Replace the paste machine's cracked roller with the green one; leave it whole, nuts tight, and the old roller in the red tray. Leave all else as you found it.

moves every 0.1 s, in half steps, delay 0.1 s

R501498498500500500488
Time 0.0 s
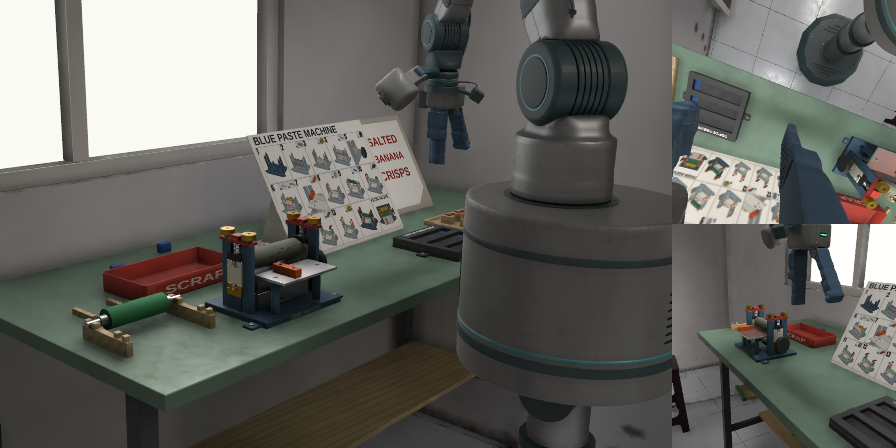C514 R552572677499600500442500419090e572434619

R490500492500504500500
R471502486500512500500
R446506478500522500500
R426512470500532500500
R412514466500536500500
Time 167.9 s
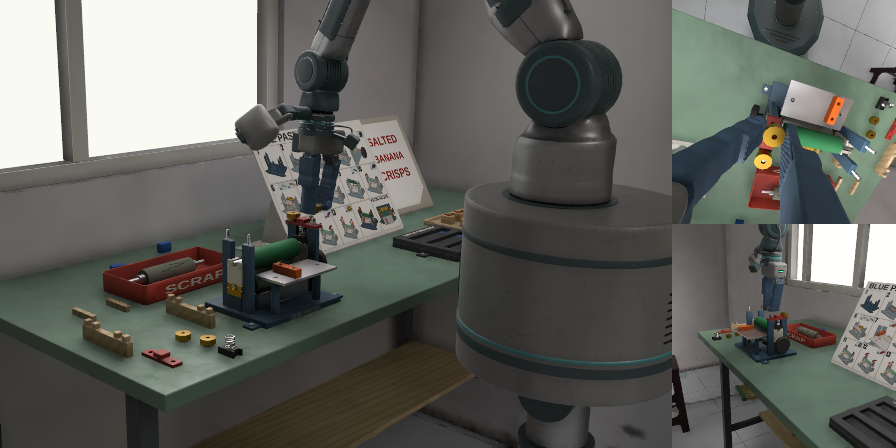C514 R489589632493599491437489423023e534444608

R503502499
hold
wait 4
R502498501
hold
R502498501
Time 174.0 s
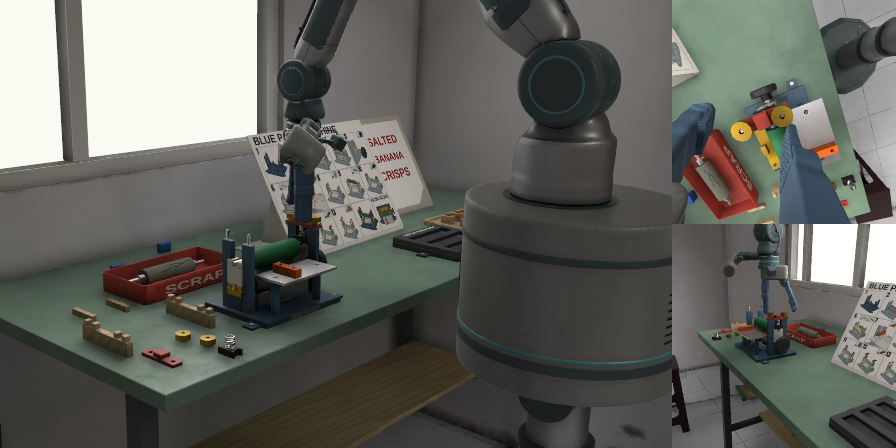C514 R485592632500600500520500402078e528447606

R502498530
R510498527
R521498524
R529498520
R530498517
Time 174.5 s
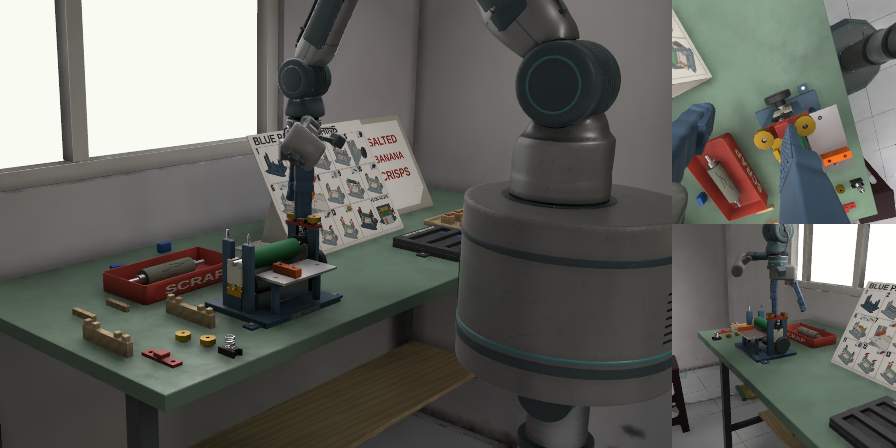C514 R486592640499600500520500402078e529449609

R533498507501510498500
R540498499499524497500
R544500489499536497500
R541500478498540499500
R529500470500542500500
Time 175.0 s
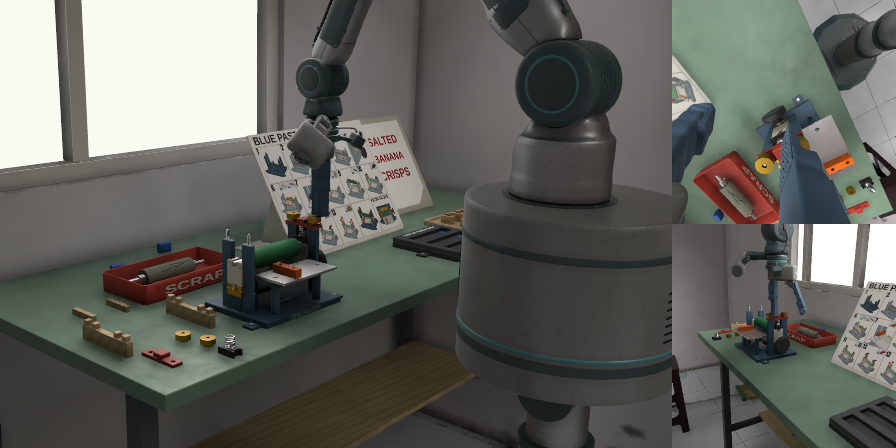C514 R494592641500600500502500400078e533447611

R519498464500542500500
R507498456500540500500
R490498454500540500500
R477498467500540500467
R468498483499540502500
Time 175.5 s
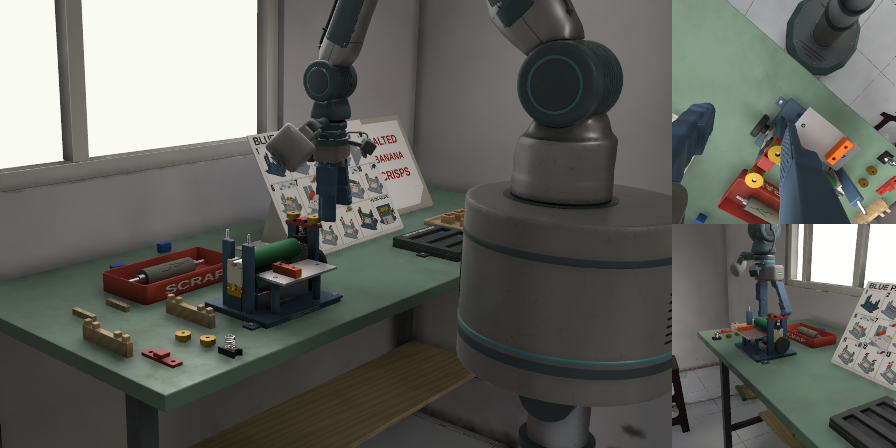C514 R497592632500600501465501406078e534444607

R462498500499540502500
R462498512499540502500
R467498523500532500500
R467500529
R476502515501504503500
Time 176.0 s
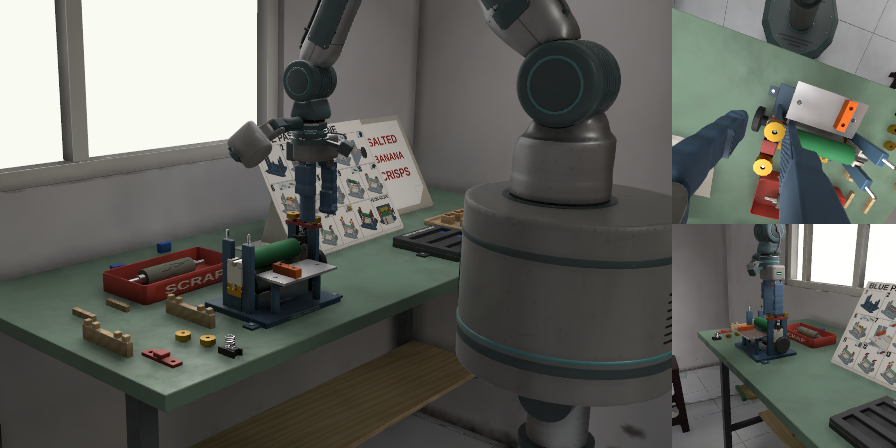C514 R488592634501600500437500422045e530447607

R501504484
R516504465
R513500475
R504498493
hold
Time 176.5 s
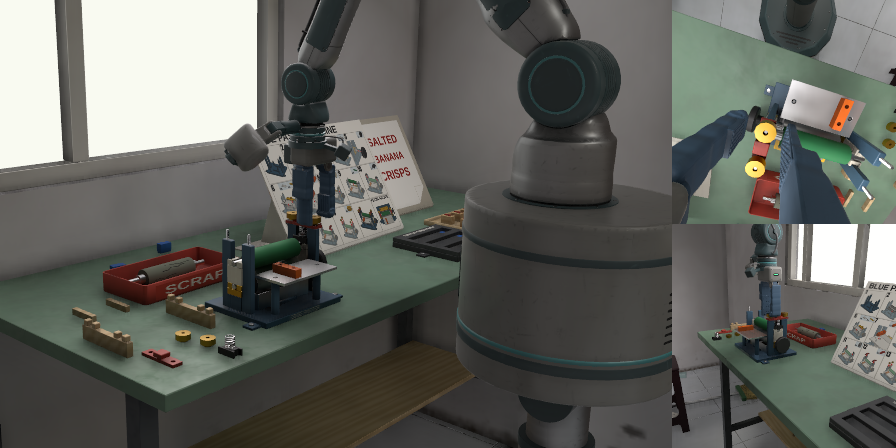C514 R488594631500600500437500423045e529447606

hold
R527498494
R547496493
R525496508
R484498528
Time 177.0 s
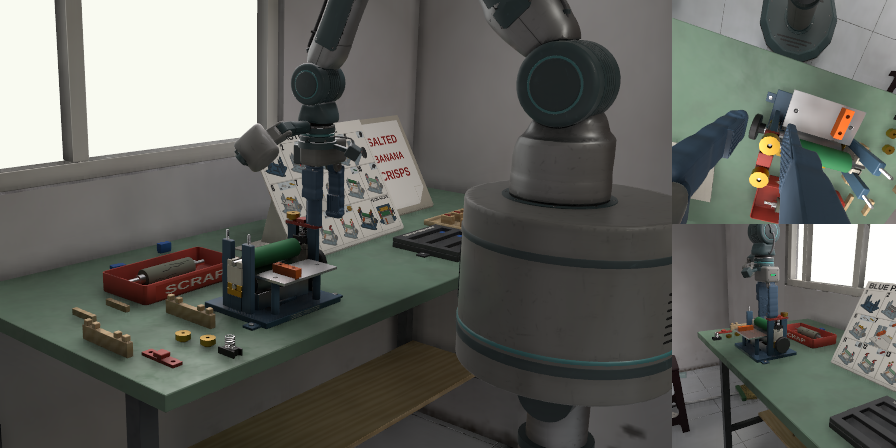C514 R493593630500600500437500422045e531446606

R456498542
R456498538
R480498502
R513498462
R543496455
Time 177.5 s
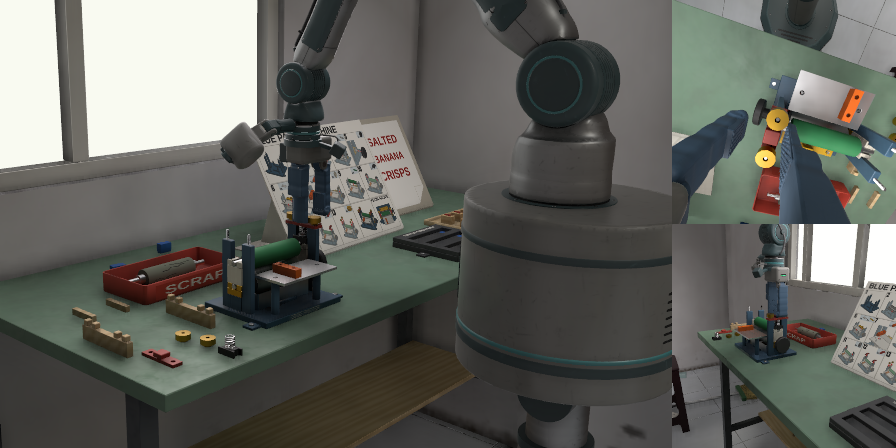C514 R486594634500600500437500423045e528449608

R556496479
R525498513
R483500532
R454500543
R457500538
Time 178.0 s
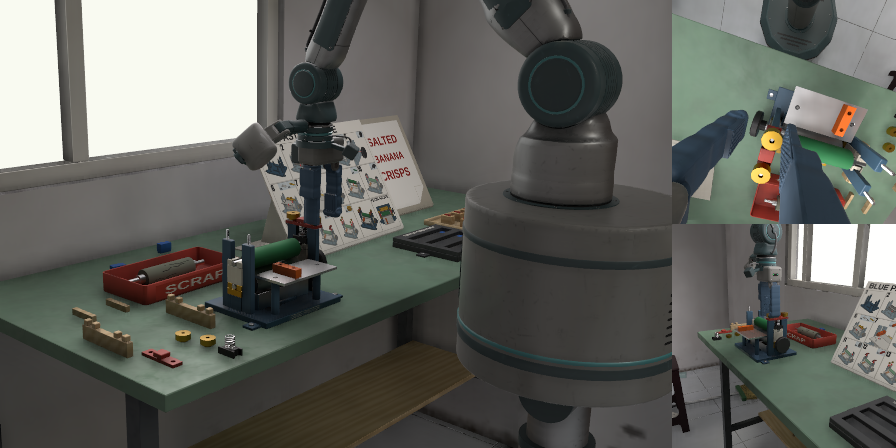C514 R489593632500600499437499422045e530447607

R483498501
R513498462
R543496455
R556496479
R525498513
